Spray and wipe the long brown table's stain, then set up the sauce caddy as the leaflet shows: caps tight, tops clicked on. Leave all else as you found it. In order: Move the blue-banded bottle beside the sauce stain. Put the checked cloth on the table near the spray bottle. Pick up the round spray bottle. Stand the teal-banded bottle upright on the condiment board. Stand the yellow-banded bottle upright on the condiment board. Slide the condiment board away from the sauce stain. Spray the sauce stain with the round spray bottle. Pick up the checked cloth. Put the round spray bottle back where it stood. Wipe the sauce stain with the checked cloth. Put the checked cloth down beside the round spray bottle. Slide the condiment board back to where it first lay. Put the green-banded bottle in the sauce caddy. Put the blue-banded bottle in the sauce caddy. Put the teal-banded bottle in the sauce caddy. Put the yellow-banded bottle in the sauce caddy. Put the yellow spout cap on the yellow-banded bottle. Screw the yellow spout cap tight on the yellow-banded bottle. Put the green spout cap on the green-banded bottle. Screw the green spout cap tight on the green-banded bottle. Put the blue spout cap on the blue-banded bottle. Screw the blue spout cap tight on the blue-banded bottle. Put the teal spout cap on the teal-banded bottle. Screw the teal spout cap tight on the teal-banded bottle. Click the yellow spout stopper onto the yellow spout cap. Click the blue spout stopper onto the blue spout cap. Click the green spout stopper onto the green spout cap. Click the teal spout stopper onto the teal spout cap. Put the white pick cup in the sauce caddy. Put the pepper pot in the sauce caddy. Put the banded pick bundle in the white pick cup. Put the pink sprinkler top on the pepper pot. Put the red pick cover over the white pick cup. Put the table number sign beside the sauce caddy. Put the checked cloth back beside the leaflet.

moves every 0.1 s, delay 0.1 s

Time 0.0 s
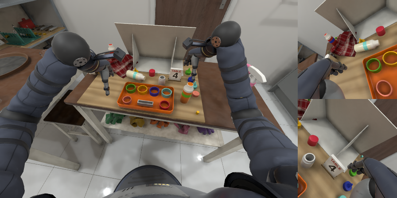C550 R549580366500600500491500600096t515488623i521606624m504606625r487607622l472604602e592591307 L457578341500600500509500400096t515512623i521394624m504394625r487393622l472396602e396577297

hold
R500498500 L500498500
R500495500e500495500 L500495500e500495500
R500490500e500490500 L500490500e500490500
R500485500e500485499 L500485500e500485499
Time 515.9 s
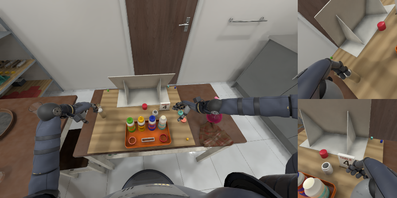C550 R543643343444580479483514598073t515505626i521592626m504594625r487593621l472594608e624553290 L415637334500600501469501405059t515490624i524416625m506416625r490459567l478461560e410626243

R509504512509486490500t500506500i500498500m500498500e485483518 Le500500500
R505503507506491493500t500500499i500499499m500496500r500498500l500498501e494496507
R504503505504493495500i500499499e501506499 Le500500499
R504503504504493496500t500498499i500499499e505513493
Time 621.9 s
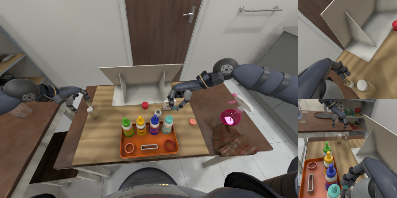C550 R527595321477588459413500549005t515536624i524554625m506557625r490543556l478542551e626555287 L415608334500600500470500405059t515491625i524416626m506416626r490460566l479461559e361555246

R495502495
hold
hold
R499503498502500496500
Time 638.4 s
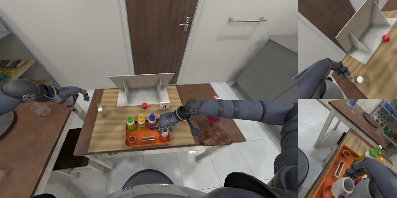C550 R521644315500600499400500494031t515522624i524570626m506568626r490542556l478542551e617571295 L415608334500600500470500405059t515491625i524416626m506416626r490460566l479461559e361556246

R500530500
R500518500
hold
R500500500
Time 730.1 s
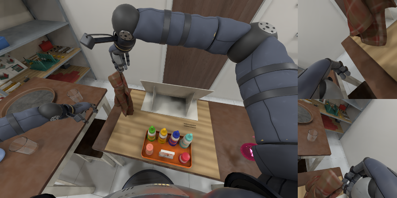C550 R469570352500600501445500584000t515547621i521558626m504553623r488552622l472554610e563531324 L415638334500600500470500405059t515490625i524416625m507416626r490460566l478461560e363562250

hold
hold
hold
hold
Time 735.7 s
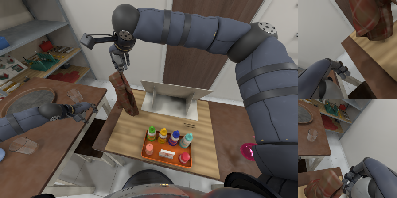C550 R469570352500600501445500584000t515547621i521558626m504553623r488552622l472554610e563531324 L415638335500600500470500405059t515490625i524416625m507416626r490460566l478461560e363562250

hold
hold
hold
hold
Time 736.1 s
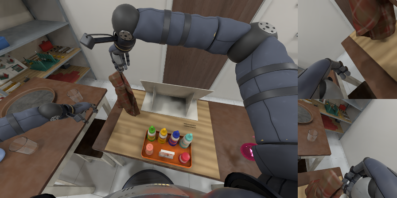C550 R469570352500600501445500584000t515547621i521558626m504553623r488552622l472554610e563531324 L415638335500600500470500405059t515490625i524416625m507416626r490460566l478461560e363562250

hold
hold
hold
hold
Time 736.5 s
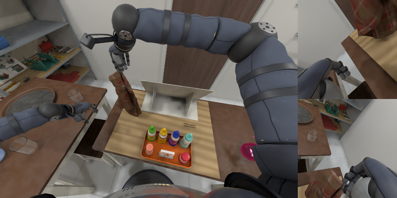C550 R469570352500600501445500584000t515547621i521558626m504553623r488552622l472554610e563531324 L415638335500600500470500405059t515490625i524416625m507416626r490460566l478461560e363562250

hold
hold
hold
hold
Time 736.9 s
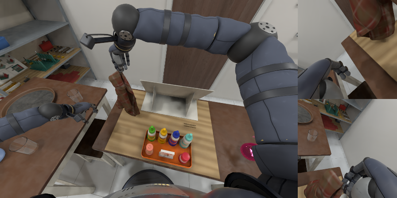C550 R469570352500600501445500584000t515547621i521558626m504553623r488552622l472554610e563531324 L415638335500600500470500405059t515490625i524416625m507416626r490460566l478461560e363562250

hold
hold
hold
hold
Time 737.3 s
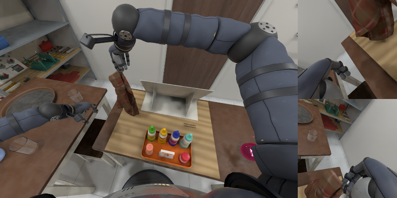C550 R469570352500600501445500584000t515547621i521558626m504553623r488552622l472554610e563531324 L415638335500600500470500405059t515490625i524416625m507416626r490460566l478461560e363562250

hold
hold
R496515512500508500500
R492530524500515500500
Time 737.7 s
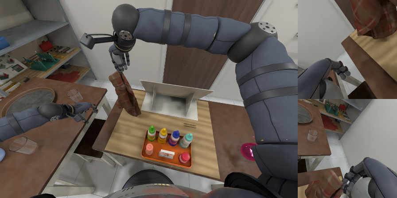C550 R468570352500600501446499584000t515547621i521558626m504553623r488552622l472554610e563531324 L415638335500600500470500405059t515490625i524416625m507416626r490460566l478461560e363562251

R490537530500518500500
R490536530500519500500
R491536529500519500500
R492537529501518500500e474517500
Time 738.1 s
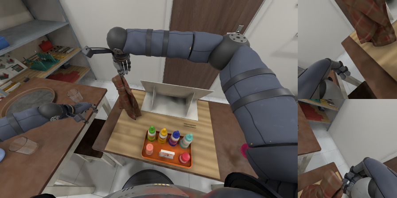C550 R465586364500600500471501596000t515547621i521558626m504553623r488552622l472554610e553537326 L415638334500600500470500405059t515490625i524416625m507416626r490460566l478461560e363562250

R495540527501514500500e476519500
R497542524501511501500e481523500
R501542521501507501500e488523500
R503542518500503500500
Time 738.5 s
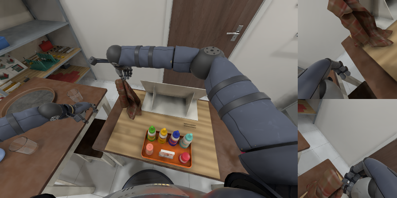C550 R462603376500600500490500600000t515547621i521558626m504553623r488552622l472554610e543546326 L415638335500600500470500405059t515490625i524416625m507416626r490460566l478461560e363562250

R505542515500501500500
R505541512
R505540508e500534497
R505539505e501539495
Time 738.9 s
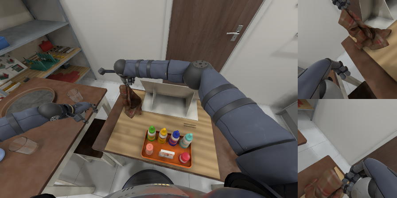C550 R464621382500600500492500600000t515547621i521558626m504553623r488552622l472554610e540556326 L415637334500600500470500405059t515490625i524416625m507416626r490460566l478461560e363562250

R506538501
R505536498e502528494
R505535496e502528493
R506534495
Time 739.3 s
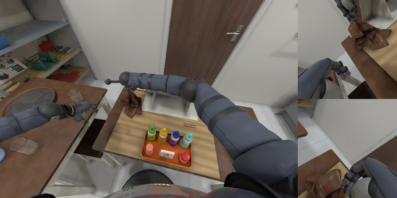C550 R466637382500600500491500600000t515547621i521558626m504553623r488552622l472554610e540571323 L415638334500600500470500405059t515490625i524416625m507416626r490460566l478461560e363562250

R508531495
R509529494
R510526493
R512524492
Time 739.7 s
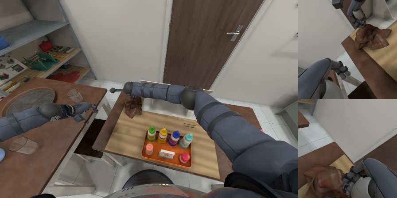C550 R469651380500600500492500600000t515547621i521558626m504553623r488552622l472554610e542580321 L415638334500600500470500405059t515490625i524416625m507416626r490460566l478461560e363562250

R513521491
R514519491
R515518492
R514517492e511506499
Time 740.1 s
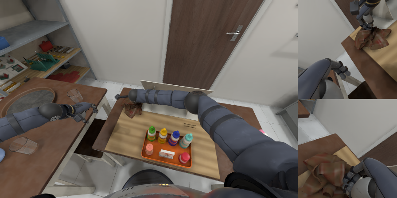C550 R475660376500600500492500600000t515547621i521558626m504553623r488552622l472554610e547585319 L415638335500600500470500405059t515490625i524416625m507416626r490460566l478461560e363562251

R508510495
hold
hold
R500500500
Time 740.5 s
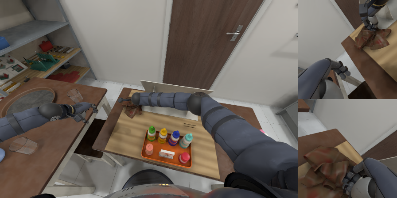C550 R478663374500600500491500600000t515547621i521558626m504553623r488552622l472554610e550587319 L415638334500600500470500405059t515490625i524416625m507416626r490460566l478461560e363562251

R501500500
R506501503
R510501505
R512502506
R512502506
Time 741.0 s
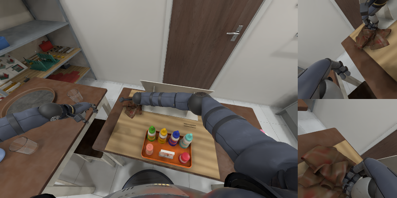C550 R480664376500600500492500600000t515547621i521558626m504553623r488552622l472554610e552587319 L415638335500600500470500405059t515490625i524416625m507416626r490460566l478461560e363562251

R512502507
R511501506
R507500503
R503500501
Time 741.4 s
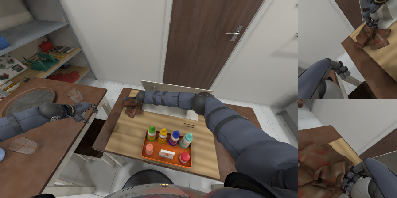C550 R485664378500600500492500600000t515547621i521558626m504553623r488552622l472554610e555587319 L415638335500600500470500405059t515490625i524416625m507416626r490460566l478461560e363562251

hold
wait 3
Rt502512495
Rt501502499i500494498m500506501r499507501l499506501
Rt500482503i500509500m500515502r499517501l499514501
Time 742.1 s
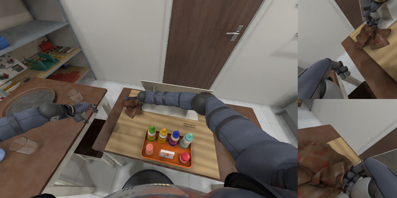C550 R486664379500600500492500600000t515547621i521558626m504553623r488552622l472554610e555587319 L415638335500600500470500405059t515490625i524416625m507416626r490460566l478461560e363562251

Rt499469504i500519500m500519502r500521500l500523500
Rt500470503i500521500m500520501r501520499l501520499
R499498499
R496491494r500507499l501506499
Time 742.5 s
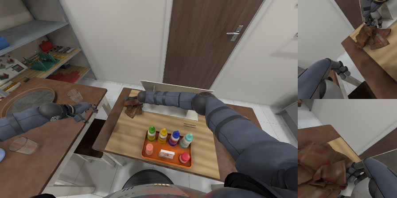C550 R486664379500600500492500600043t515518625i521577626m504575625r488576622l472578610e555587319 L415638335500600500470500405059t515490625i524416625m507416626r490460566l478461560e363562250

R493483490t500498500i500501500
R492478487r500501500e504489505
R492477485t500499500i500501500m500502500r500501500l500502500e503487506
R492474482r500501500
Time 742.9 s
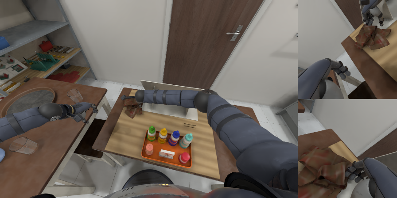C550 R483657374500600500492500600050t515514625i521579625m504579625r488580622l473582609e557584320 L415638335500600500470500405059t515490625i524416625m507416626r490460566l478461560e363562251

R493471478t500498500i500503500m500503500r500503500l500503500
R493469474t500498500r500502500
R494468472t500497500i500503500m500502500r500503500l500502500
R496466472e505485505
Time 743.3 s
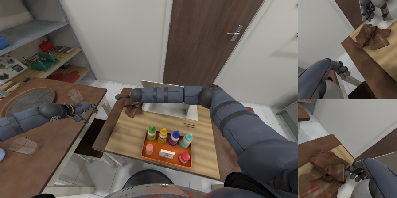C550 R479644364500600500492500600055t515512625i521582625m504582625r488583622l472585609e559579322 L415638334500600500470500405059t515490625i524416625m507416626r490460566l478461560e363562250

R499465472500498499500t500498500m500502500r500502500l500502500e507482505
R504463472500496499500l500501500e512482504
R510461473499495500500e518481503
R517461475499493500500
